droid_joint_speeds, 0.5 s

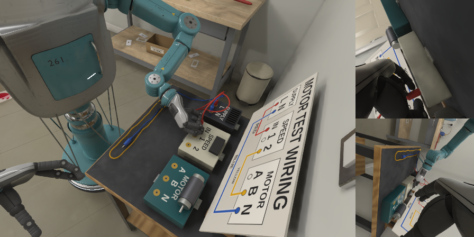R joints 133 74 -141 111 -11 27 21, 521 -256 146, 81 30 -50, -35 94 0, 96, tips 15 -12 123, 21 106 124, 4 106 125. L joints 73 39 -98 112 -19 -76 26, 590 186 54, 74 59 -32, -64 76 -7, 11, tips 17 -28 107, 18 -66 108, 6 -43 71. Torso joints 271. Base. Camera 764 -210 579, -38 51 -77, 75 66 7

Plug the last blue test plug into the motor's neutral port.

[0.00, 0.00, 0.00, 0.00, 0.00, 0.00, 0.00, 0.00, 0.000, 0.000, 0.000, 0.000, 0.000, 0.000, 0.000, 0.000, 0.000, 0.03, -0.05, 0.02, 0.20, 0.09, -0.23, -0.03, 0.89, 0.000, 0.000, 0.000, 0.000, 0.000, 0.000, 0.000, 0.000, 0.000, 0.000, 0.000, 0.000, 0.000]
